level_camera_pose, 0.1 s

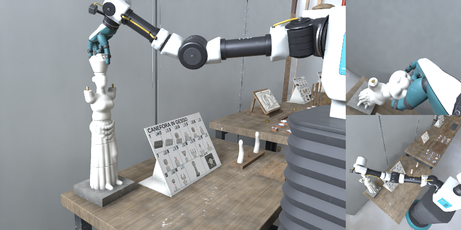R -278 41 1083, 1 100 0, -81 0 59, 51, tips 15 0 124, 15 87 125, 6 45 63, -10 43 56, -22 42 51. Base. Camera 585, 0 22 97, 100 -1 0
R430510521501600500419500559051t500500500i500500500m500500500r500500500l500500500 B500500500

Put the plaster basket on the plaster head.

R431504520501600500418501557062t500490500i500514500m500499504r500499502l501499501
